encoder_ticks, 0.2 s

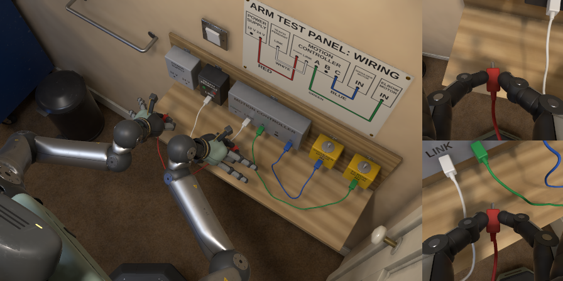R joints 48 0 -81 82 58 -97 120, 615 58 149, 64 -18 -75, -23 -97 4, 9, tips 0 -14 144, 23 94 136, 0 13 146, -23 104 128. L joints 17 41 -49 124 68 -90 95, 538 286 151, 61 23 -76, 32 -95 -3, 9, tips 0 15 143, 23 -92 138, 0 -12 145, -23 -104 128. Torso joints 821. Base. Camera 227 -324 1395, 26 33 -91, 71 -70 -5
2598,2046,1124,2983,2709,942,3419,9,0,-14,144,23,94,136,0,13,146,-23,104,128,2241,2519,1486,3457,2825,1025,3128,9,0,15,143,23,-92,138,0,-12,145,-23,-104,128,821,0,0,2048

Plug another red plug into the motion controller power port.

2555,2010,1195,2963,2662,1016,3355,0,0,12,129,23,98,133,0,-26,119,-23,104,128,2144,2361,1700,3428,2817,1091,2880,0,0,-9,130,23,-97,134,0,24,122,-23,-104,128,821,0,0,2048
